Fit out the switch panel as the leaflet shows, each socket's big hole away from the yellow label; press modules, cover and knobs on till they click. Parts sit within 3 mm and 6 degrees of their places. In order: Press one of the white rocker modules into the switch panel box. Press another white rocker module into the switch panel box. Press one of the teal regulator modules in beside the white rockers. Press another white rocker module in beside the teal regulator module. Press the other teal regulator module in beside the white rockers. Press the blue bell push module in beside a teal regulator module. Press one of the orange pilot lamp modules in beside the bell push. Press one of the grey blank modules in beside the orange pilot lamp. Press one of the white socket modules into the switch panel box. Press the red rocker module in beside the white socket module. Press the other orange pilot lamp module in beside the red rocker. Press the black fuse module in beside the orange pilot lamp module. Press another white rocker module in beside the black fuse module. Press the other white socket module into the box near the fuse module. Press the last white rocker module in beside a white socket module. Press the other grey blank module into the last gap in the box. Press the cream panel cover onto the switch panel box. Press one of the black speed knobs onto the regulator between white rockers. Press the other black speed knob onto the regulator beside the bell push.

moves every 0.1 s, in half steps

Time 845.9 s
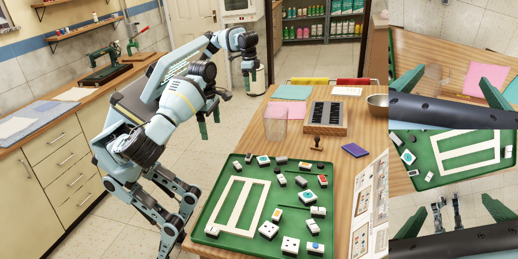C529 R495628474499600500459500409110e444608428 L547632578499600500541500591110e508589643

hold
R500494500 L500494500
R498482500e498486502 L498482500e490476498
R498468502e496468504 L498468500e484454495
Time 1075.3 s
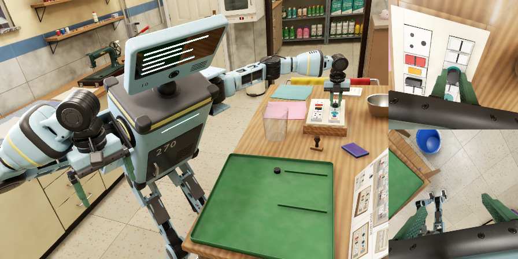C529 R431609384500600501422500437110e363590393 L648675576499600498591500459024e572616584

hold
hold
L500500500
L500496500500502502500
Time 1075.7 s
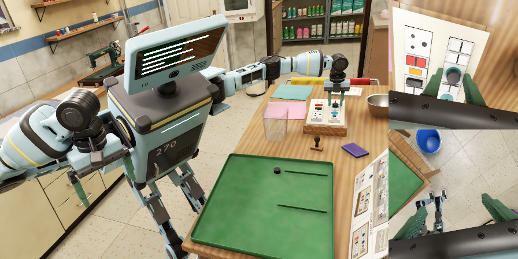C529 R431609384500600501422500437110e363590393 L648674577499600499591500459041e572616584

L498478498
L494460492500504500500
L473456473500512500500
L450460450500518500500
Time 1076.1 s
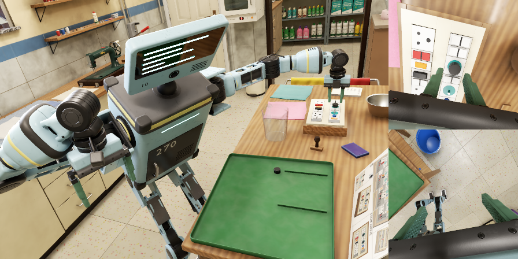C529 R431609384500600501422500437110e363590393 L646668574498600499589501455041e571615586

L435474435500520500500
L427488427498522500500
L423498423498522500500
L423500423500522502500e481508525
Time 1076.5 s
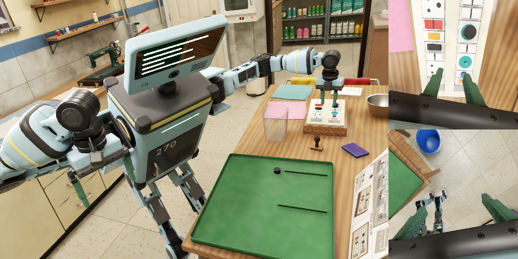C529 R431609384500600501422500437110e363590393 L631664560500600500581500442041e563616596

L423500423500524502500e487508518
L423502423498524502500e492504510
L423502423498522502500e496500504
L423504423500522502500e502502498
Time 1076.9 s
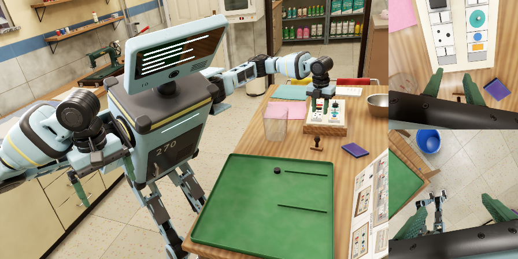C529 R431609384500600501422500437110e363590392 L615664544500600500570500429041e561617598

L421502423500522502500
L421502423498522502500
L423500423498524502500
L423500423500524502500
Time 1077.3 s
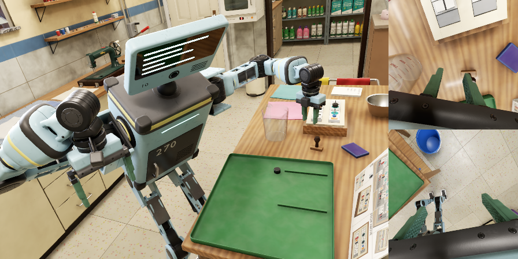C529 R431609384500600501422500437110e363590392 L599664527500600500557500418041e564616595

L423502423500522500500
L423502425498522500500
L423500425498524502500
L423502425500524502500
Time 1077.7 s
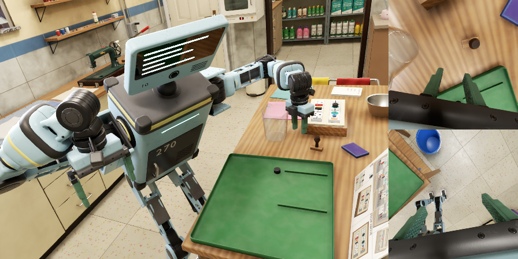C529 R431609384500600501422500437110e363590392 L582664511500600500542500409041e570615587

L425508425500522502500e543494434
L427516425500522500500e541492426
L429528427498522500500e537492423
L431538433498522502500
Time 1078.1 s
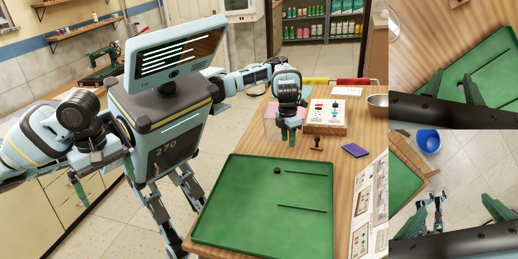C529 R431609384499600501422500437110e363590393 L567668495500600501526500404041e579614571

L438542441500520502500
L448542450500518500500
L461534462498514500500
L471526473498510500500
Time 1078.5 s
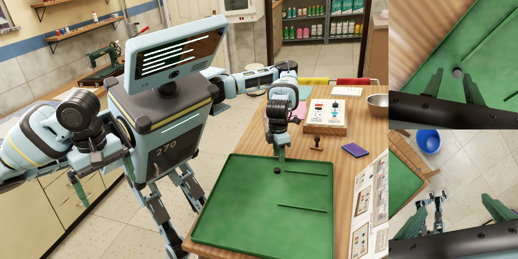C529 R431609384499600501422500437110e363590392 L556676484500600501514501401041e584616556

L481516483500506500500
L488508490500504500500
L496504496
hold
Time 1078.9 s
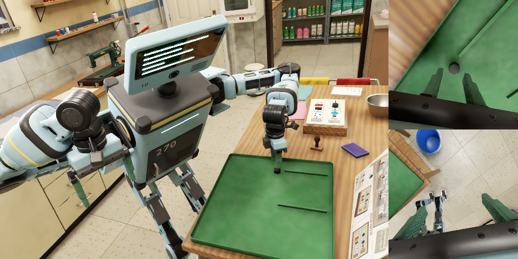C529 R431609384500600501422500437110e363590392 L553679481500600500510500401041e584617551

L500500500
hold
L500502500
L502516498
L504532496
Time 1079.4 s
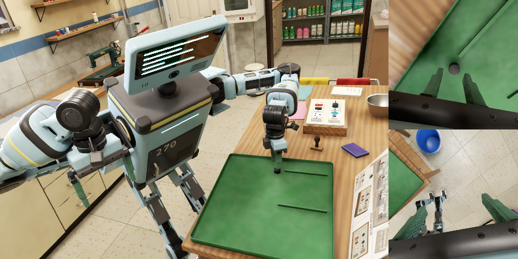C529 R431609384500600501422500437110e363590392 L553680481500600500510500401041e584618551

L502536496
L502532500
L500522500
L500512500
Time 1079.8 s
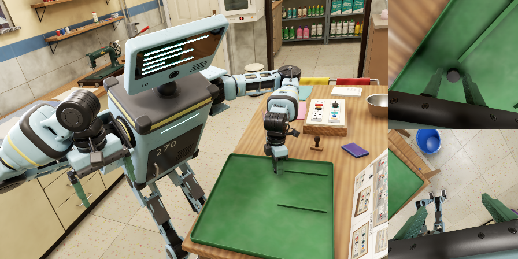C529 R431609384500600501422500437110e363590392 L553687481500600500510500401041e584620550

L500506500
hold
hold
L500498500500500502460
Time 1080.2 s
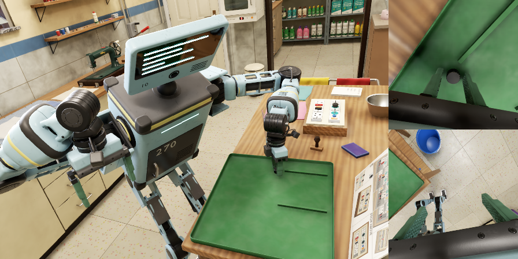C529 R431609384500600501422500437110e363590392 L553687481500600500510500401041e584621550

hold
hold
hold
hold
hold
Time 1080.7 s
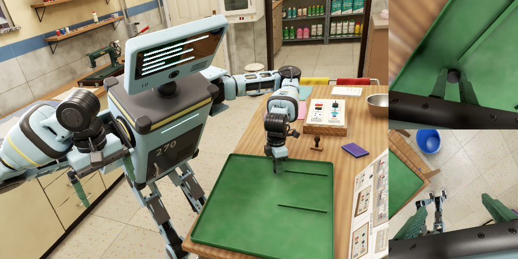C529 R431609384500600501422500437110e363590392 L553687481499600500510500401024e584621551

L500478500
L500452500
L506428506500492500500e499466516
L514414513500482500500
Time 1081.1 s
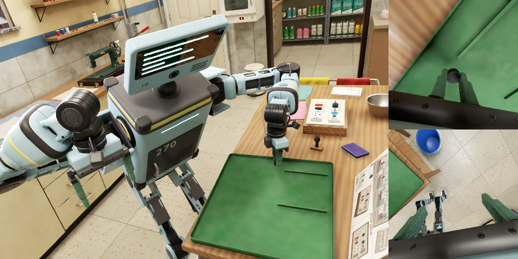C529 R431609384500600501422500437110e363590392 L554676482500600500514500401024e584617552

L533414529500476500500
L552428546500476500500
L568454561500474500500
L577476569502474500500
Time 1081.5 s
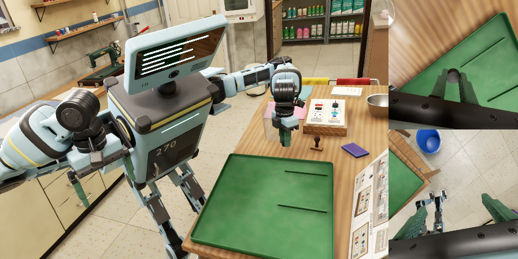C529 R431609384500600501422500437110e363590393 L566662492499600499533500405024e581613566

L583492573502476500500
L583498573500476500500
L583500573500474498500
L583500573500474498500
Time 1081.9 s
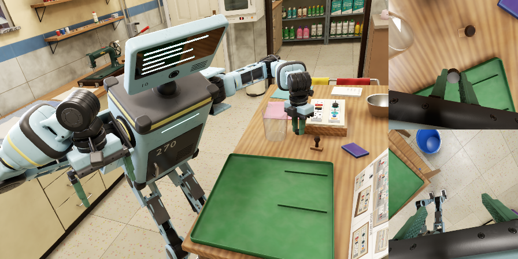C529 R431609384500600501422500437110e363590393 L583662508499600499550500413024e573615583

L583500573502476500500
L583500573502476500500
L583500573500476498500
L583500573500474498500e481508525
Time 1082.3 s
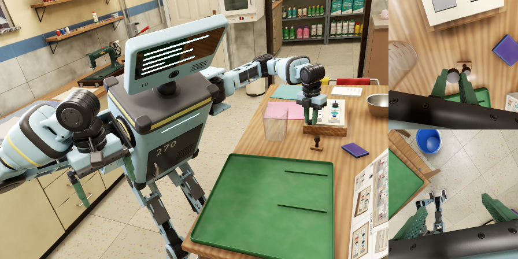C529 R431609384500600501422500437110e363590393 L601662524499600499565500424024e567615592

L583498573500474498500e487508518
L581500571500474500500e492504512
L583500573500476500500e498498506
L583502573502476498500e502498498
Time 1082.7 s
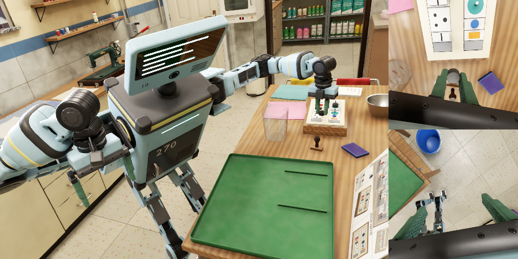C529 R431609384500600501422500437110e363590392 L619662540499600498578500437024e565616594

L583504571502474498500e508498492
L579510569500476500500e513498484
L572518563500478500500e515498483
L562524555502480498500e515500481
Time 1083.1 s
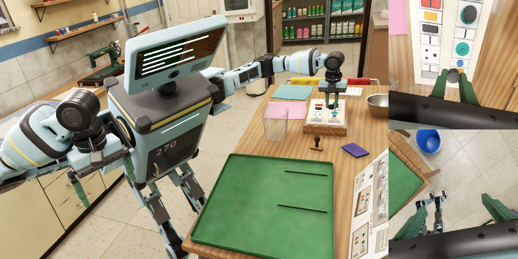C529 R431609384500600501422500437110e363590392 L635664554498600498588500452024e567616592

L548524540502484498500
L535520527502490498500
L521514517500494498500
L512510508500496498500
